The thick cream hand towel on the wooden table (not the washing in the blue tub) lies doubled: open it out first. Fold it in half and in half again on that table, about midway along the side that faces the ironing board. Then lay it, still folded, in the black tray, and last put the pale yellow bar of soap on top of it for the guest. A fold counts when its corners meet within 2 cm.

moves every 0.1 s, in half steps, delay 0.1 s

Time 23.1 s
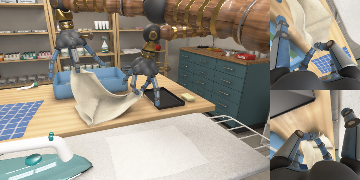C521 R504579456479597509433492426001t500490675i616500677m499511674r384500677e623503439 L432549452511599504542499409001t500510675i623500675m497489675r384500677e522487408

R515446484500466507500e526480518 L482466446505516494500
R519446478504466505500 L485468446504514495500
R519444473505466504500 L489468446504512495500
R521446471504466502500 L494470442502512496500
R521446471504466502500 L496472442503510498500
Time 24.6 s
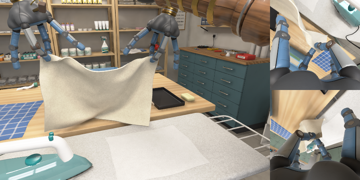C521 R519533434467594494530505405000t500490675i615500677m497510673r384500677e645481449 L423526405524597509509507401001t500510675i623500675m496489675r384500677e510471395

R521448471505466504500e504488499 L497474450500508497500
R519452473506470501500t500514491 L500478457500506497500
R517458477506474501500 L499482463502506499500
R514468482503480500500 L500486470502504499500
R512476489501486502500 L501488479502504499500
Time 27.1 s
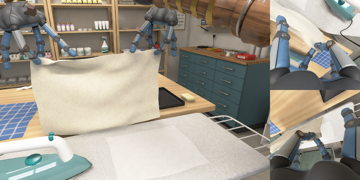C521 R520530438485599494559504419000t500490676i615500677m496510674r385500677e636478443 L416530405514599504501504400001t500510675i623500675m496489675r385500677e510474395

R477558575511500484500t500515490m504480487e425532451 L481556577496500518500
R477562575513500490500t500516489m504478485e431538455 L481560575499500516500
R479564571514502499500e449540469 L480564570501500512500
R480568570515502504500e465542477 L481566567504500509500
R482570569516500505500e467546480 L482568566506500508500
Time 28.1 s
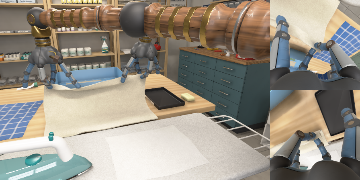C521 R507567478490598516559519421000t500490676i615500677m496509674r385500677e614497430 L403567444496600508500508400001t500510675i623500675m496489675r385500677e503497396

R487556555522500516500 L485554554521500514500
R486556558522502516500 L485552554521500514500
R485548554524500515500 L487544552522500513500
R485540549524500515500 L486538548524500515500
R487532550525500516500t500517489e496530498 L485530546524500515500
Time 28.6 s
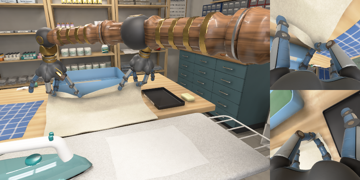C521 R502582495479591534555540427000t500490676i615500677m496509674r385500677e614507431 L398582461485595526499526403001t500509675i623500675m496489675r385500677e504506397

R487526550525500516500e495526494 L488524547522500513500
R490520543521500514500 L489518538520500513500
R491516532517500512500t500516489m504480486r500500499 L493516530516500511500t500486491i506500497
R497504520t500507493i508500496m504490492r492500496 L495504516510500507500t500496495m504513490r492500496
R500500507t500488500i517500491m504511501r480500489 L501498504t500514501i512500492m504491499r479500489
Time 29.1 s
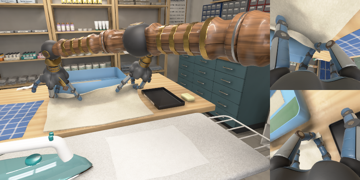C521 R497589507470581550549558435000t500490677i615500677m496509674r385500677e614513431 L394589473476588541495541409001t500509675i625500674m496488675r384500677e505512398

R502496503t500481501i523500487m504527505r472500482 L503494500t500525503i515500489m504476503r476500486
R503496500t500474503i520500487m504530506r477500484 L504496502t500526505m503472505r479500485
R505496504504500502500i514500489m501523505 L502496503501500502500m501479505r489500491
R504498502505500504500t500490502i506500495m500509502r494500495 L502496503t500507501i508500493m500491502r492500493
R504496502i505500496 L504496502504500502500t500501500
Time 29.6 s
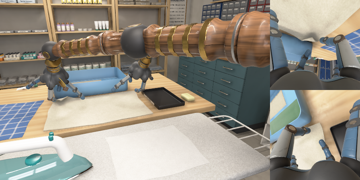C521 R496589510468580552549560437056t500463679i640500663m500538679r355500658e613514430 L393589475475587542495542410055t500538679i641500662m500463679r356500659e503514396

R506494501i505500496 L504494499504498502500
R507484492496508505500i504500496 L508482494503490498500
R509472486490516507500 L511472484503482490500
R513462480486522511500 L513462480502476486500e490480493
R513462475483526510500 L512462473500474483500
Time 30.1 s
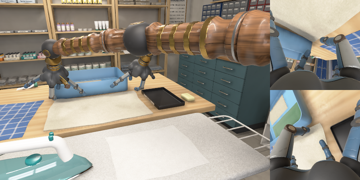C521 R497585509469581550540559430056t500462679i645500658m500538679r354500658e613513430 L393585474475587542506545411055t500537679i646500658m500462679r354500657e505512398

R515466466480522507500 L516464468497476482500
R518478454478518501500 L518478454492480483500
R528492434477512493500 L525490433486488485500
R532502410473504488500 L532502413480496487500
R536506402471500485500 L535508401476500485500
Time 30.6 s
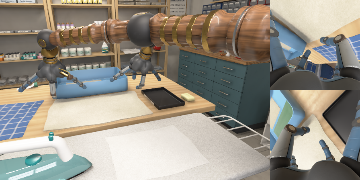C521 R501580495476589539526544414056t500462679i646500658m500538679r354500658e617507434 L398580461481593532528536411055t500537679i646500658m500462679r354500657e509505401

R538510398470500480500e490508490 L537510397474500485500e500498500
R536514395469500479500e478498481 L537514397474500485500e499500498
R534512399468500481500e480500480 L535512401475502484500e496508495
R531510409471500482500e480514483 L530510407476502485500e492514493
R530512420475498484500 L528510421479500489500
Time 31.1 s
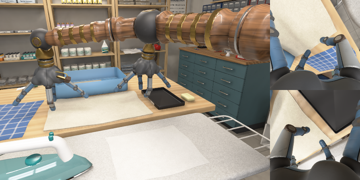C521 R511584468491599513530515406056t500462679i646500658m500538679r354500657e619505436 L407584433494599511531513406055t500537679i646500658m500462679r354500657e514503405

R523510437480498487500 L522508440483500490500
R517506457486500491500 L517504457487500492500
R511502474491500494500 L512502476
L506500491
hold
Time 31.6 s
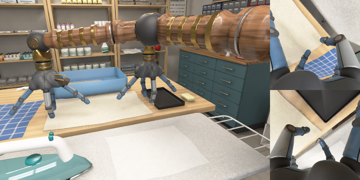C521 R515586455500600500531500405056t500462679i646500658m500538679r354500657e618508435 L411586421500600501532501405055t500537679i646500658m500462679r354500657e515505406

hold
R499518488497498500500t500498500m500502500 L495518496497508500500t500503500m500498500
R496536478497496500500e476522478 L485536494497514500500e463526475
R494542479499496498500e479522476 L482542493499514498500t500502500
R496534485500496500500 L488534494500510500500
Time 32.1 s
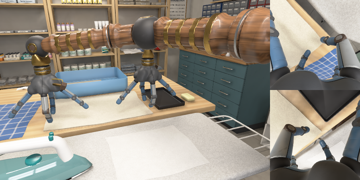C521 R514592452501600498533498406059t500460679i646500658m500539679r354500657e617510433 L409592420501600499525498403059t500540679i646500658m500461679r354500657e512507404

R502530489 L498530497500506503500
R506530495 L504528499
R504526499 L504524499
R502524499t500502499m500499499 L503522498500500500500t500498500m500502500
R502514499t500505498i499500501m500494498r502500502 L502514499t500497499i499500501m500505498r501500501
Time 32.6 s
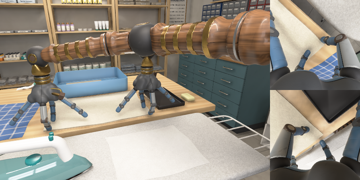C521 R513601451501600498534498406060t500460679i646500658m500540679r354500657e615515431 L408601420500600498521498402060t500540679i646500658m500461679r354500657e510512401

Rt500502500i501500500m500497500r500500499 L502504499t500498500i501500500m500502500r499500500
R503504498t500501500i500500501m500497499r501500500 Lt500498499i499500500m500503499r500500501
Rt500507498i494500505m500489496r504500503 L503502500t500492497i496500503m500510496r506500505
R503502498497500500500t500502501i499500500m500497500r499500499 Lt500496500i500500499m500502501r501500500
R503502498m500499502r498500499 Lt500498501i504500496
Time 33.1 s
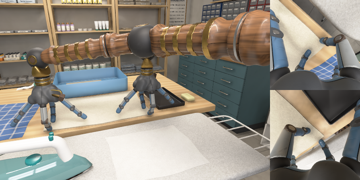C521 R513601452500600499534499406045t500467677i643500660m500531676r357500659e615516431 L407602421500600498521498402046t500533677i640500663m500468676r357500660e509514401

R503500498t500500502m500501503 L502498499t500500502i507500494m500498503
R503502498497498500500t500501501m500498501 Lt500497501m500500502
Rt500502501m500495500 L503500500m499501502
R503504498t500503501i501500500m500495500 Lt500495500m499503502
R503504498m500495500 L503502500497500500500t500495500m500501502
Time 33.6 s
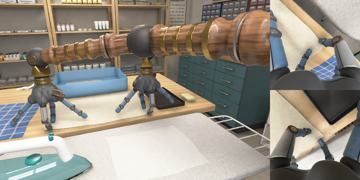C521 R513601452501600498535498406040t500470678i645500657m500530679r354500657e614516430 L407601421500600498521498402040t500530679i645500659m500470677r355500657e508514400

R503504498497500500500t500503501m500495500 Lt500495500m500502501
Rt500497501m500495500 L502502499t500495500m500503501
R502504496t500504498i498500501m500492496r501500501 Lt500495500m500505501
R503504498496500498500t500513494i495500504m500480489r504500504 L503502498497500500500t500495500m500503501
Rt500520490i492500506m500472482r508500507 L503502498t500495500m500503501
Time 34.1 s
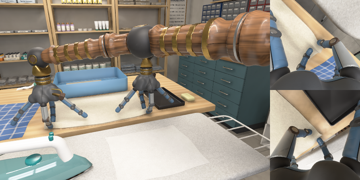C521 R512601453501600497535497406028t500474677i645500659m500521677r354500658e613516430 L407601422500600498521498402027t500523679i645500658m500476678r355500657e508514400

R503502498t500518491i492500506m500476485r509500507 L503504498t500495500m500504501
R504498499i492500506m500486492r508500507 L503502498497500500500
Ri492500506r508500506 Lt500494497i499500500m500507497r500500501
Ri492500505m500487492r508500506 L504504495t500486492i496500503m500519489r503500503
R503498498t500511494i492500505m500486491r508500505 Lt500482489i493500506m500525484r507500506
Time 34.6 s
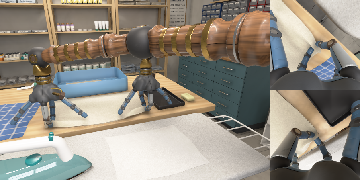C521 R512602453501600496535496406002t500484674i633500667m500506670r367500668e612517428 L407602422501600496521496402007t500512676i641500662m500486675r354500658e507515399

Rt500513494i492500505m500486492 Lt500484490i493500506m500523485r507500506
Ri492500505r503500502 Lt500485491i494500504r508500506
Rt500513493i492500505m500485491r505500503 Li494500504m500521486r508500506
Rt500514492i492500504m500483489r506500503 Li495500503r508500506
Ri492501504r503500501 Li493500504r508500505
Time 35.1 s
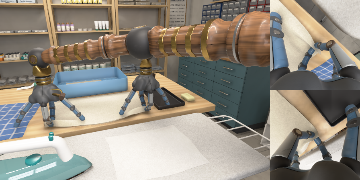C521 R512602453501600496535496406001t500485675i623499673m500506672r374500673e612517428 L407602422501600496521496402003t500510675i632500669m500488674r365500666e507515399

Ri493501503r502500501 Lt500485490i493500504r508500505
Rt500514491r504500502 Li493500504r508500505
Li493500504r508500505
Li494500503r509500505
Rr502500501
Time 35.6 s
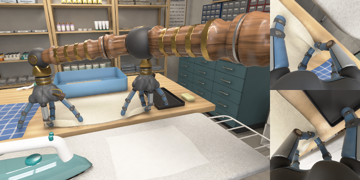C521 R512602453501600496535496406001t500486675i616500676m500507672r380500676e612517428 L407602422501600496521496402003t500510675i622500674m500488674r377500674e507515399

Rr502500501
Li496500501r503500501
Lr503500501
Li496500502
L503498498500500500500i497500502e483498488
Le482482486
Li497500501e483484488
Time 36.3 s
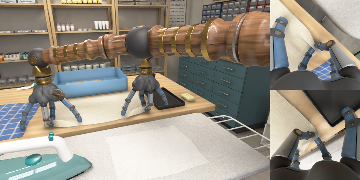C521 R512602453501600496535496406001t500486675i616500676m500507672r381500676e612517428 L407602422501600496521496402003t500510675i618500676m500488674r384500677e507514399

Le486486488
Le482484486
R504490502 L503488500501498502500
R502472509500502500500 L502468503501496502500
R499450516503504500500r501500500 L504446509501494502500
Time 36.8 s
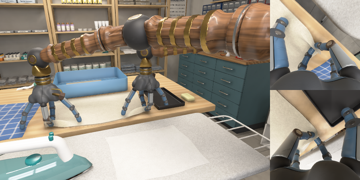C521 R512601453501600496535496406001t500486675i616500677m500507672r382500677e612516428 L407601422501600496522496402002t500510675i616500676m500488674r384500677e505506398

R499430521507504502500 L505428514504490502500e498470497
R499422521r501500500 L505418514504490502500e498460494
R500420517504502502500r501500500 L506414508504492502500e494462495
R503416508 L506414501503492500500e497464492
R506408498503502500500 L504408492e494464489
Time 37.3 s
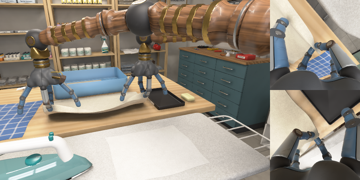C521 R511583459500600499532500405001t500486675i616500677m500507672r384500677e611507428 L407583426500600500529500404002t500510675i616500677m501488674r384500677e508495400

R507402490 L508402487m499522485e497460490
R510400483 L508400484e496462488
R511402482 L510400483e495464486
R511402482499500498500 L510402480e495460484
R512408473 L512408473e498458484
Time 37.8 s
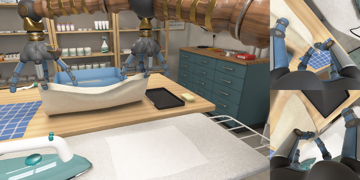C521 R511557457499600501531501405001t500486675i616500677m500507672r384500677e614493430 L408557423500600500531500405002t500509675i616500677m501488674r384500677e511480399

R516418458 L515418461
R521428449 L520428450
R525436441e516464505 L524436439
R528440434e516466505 L525440433e514454489
R525440431497500500500e511470502 L526440432e514452485
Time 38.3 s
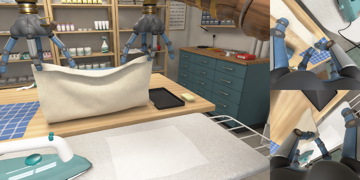C521 R515536446500600501531501405001t500486675i616500677m500507672r384500677e619481432 L412535411500600501531501405001t500509675i616500677m501488674r384500677e517466398

R525444433e508474497 L525444433e510462487
R521450439e504478495 L522450440e507472490
R520456450e501482494 L518456451e503480490
R517468462e497488492 L514466462e498492494
Le491518504
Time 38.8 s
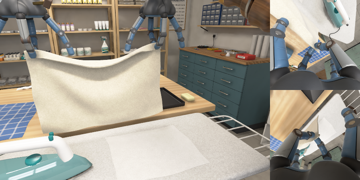C521 R521521429500600501531501405001t500486675i616500677m500507672r384500677e624473433 L418521395500600501531501405001t500509675i616500677m501489674r384500677e523453395

R499510508 L498510511e484546515
R491532534 L489532536e477566523
R484546552 L486546551e473576523
R482552559 L482552559
R482554566 L481554567
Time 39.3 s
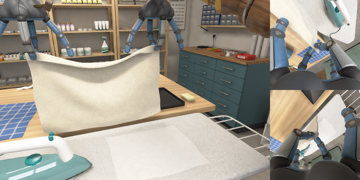C521 R519525434500600499531499405001t500486675i616500677m500507672r384500677e622475433 L416525399500600500531500405001t500509675i616500677m502489674r384500677e521464400

R480554570 L480552570
R480556573505500504500 L479556571504500502500
R480560570509500506500e470534480 L479558571505500504500e463548488
R480562570513500508500e478532484 L479560569508500504500e466544485
R481562567516500511500e484536492 L481560567510500507500e468548491
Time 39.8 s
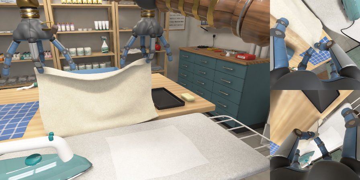C521 R513542454499600501532501405001t500486675i616500677m500507672r384500677e615485429 L409542419500600500531500405001t500509675i616500677m502489674r384500677e513478399

R482564566516500511500e486538495 L481562567510500507500e468552484
R484564568517500512500 L482564569510500507500e464554482
R481562567518500514500 L480562566512500509500e461554479
R481558565520500513500 L480558566514500509500
R484552562522500513500 L481548565518500511500
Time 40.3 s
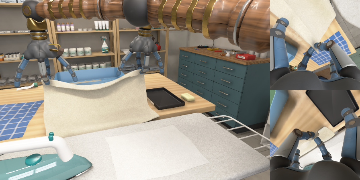C521 R506560473490599514531516406001t500486675i616500677m500506672r384500677e613495429 L403561439495600507531509405001t500509675i616500677m503489674r384500677e505490397

R483546560524500515500 L483542560522500513500
R484542562525500516500 L484538562525500516500
R486538561525500516500 L484536562525500516500
R486536558525500516500 L484536558524500515500
R486532551522500516500 L485530549522500513500e491530492
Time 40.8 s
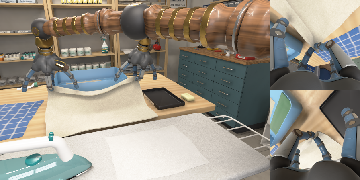C521 R500574492479592533528538412001t500485675i616500677m500506672r384500677e613504430 L397574458485596525529529409001t500509675i616500677m503489674r384500677e504499396

R489524536517500512500 L488522537518500511500e490524490
R494512522512500509500 L494510522512500509500
R500506507506500505500 L500500507506500505500
hold
hold
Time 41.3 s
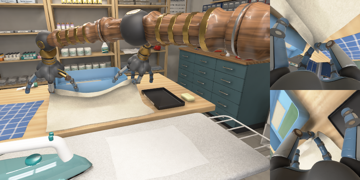C521 R496580502472585545524551418001t500485675i616500677m500506672r384500677e614509431 L393580468478590537526542413001t500509675i616500677m503489674r384500677e504503397

hold
hold
hold
hold
hold
hold
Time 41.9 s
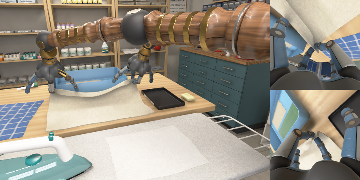C521 R496580502471585545524552418001t500485675i616500677m500506672r384500677e614509431 L393580468478590538526543413001t500509675i616500677m503489674r384500677e504503397

hold
hold
hold
hold
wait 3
R513496478494500495500 L512496476492500496500
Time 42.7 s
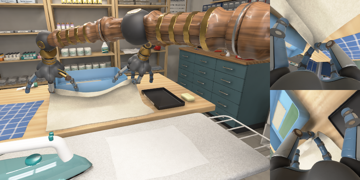C521 R496580502471585545524552418001t500485675i616500677m500506672r384500677e614509431 L393580468478590538526543413001t500509675i616500677m503489674r384500677e504503397

R522494456486500491500e486492488 L521494454486500491500
R526494442479500489500 L525494441480498487500
R530494434476500485500 L528494434476500485500
R532498430472500483500 L530498430474500485500
R531498431472500483500 L527498429474500485500
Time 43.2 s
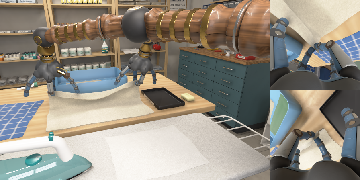C521 R501580490479592533527538412001t500485675i616500677m500506672r384500677e615506432 L398580456486596524529528409001t500509675i616500677m503489674r384500677e504501397

R529504435475500484500 L528502434478500487500m497521486
R527508439478500487500 L526506438482500489500
R524514442480500487500 L525510443486500491500e491508492
R523520447483500488500e471512469 L523516445487500492500
R521520449484500489500 L520518450491500494500
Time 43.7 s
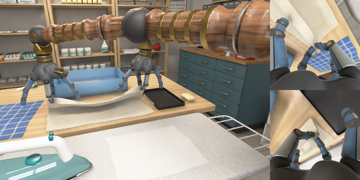C521 R508582473492599512531514406001t500485675i616500677m500506672r384500677e613507430 L404582438496600506531507405001t500509675i616500677m503489674r384500677e505501398

R521518454487500492500m500482488 L518520451492500496500
R519520455490500493500 L517520457
R519518463494500495500t500515491 L517518462496500498500
R515516466496500498500 L516514468
R514516472496500498500m500483488 L513512470m497520486e497508500
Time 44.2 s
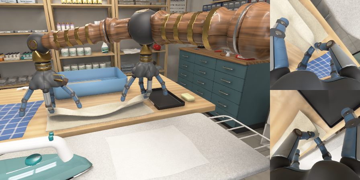C521 R512588461499600502531502405001t500485675i616500677m500506673r384500677e614510431 L408588426500600501531501405001t500509675i616500677m503489674r384500677e510503402

R511508482t500504496i508500497m500496495r492500496 L508506481t500498496i508500496m497508493r492500496e494502495
R507500492t500483501i517500491m500521503r480500489 L504500492t500517501i517500491m497483502r483500491e488504491
Rt500474503i522500487m500536506r478500487 Lt500531503i523500486m497471504r477500487e488510491
Rt500474503i520500486m500536506r480500486 Lt500529504i518500489m498465506r480500487
Rt500480502i515500489m500527504r486500489 Lt500524503i514500490m500473504r486500489
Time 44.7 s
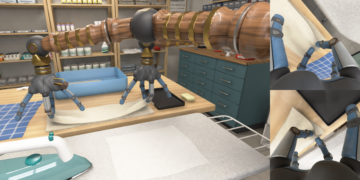C521 R513590457500600500531500405042t500467677i633500667m500528676r365500667e616512432 L409591422500600500531500405039t500531677i634500667m500472676r366500667e511502403

Rt500490501i510500492 Li510500492m500486502r491500492
Lm500495501
Li503500497
Lr499500499
L502496499
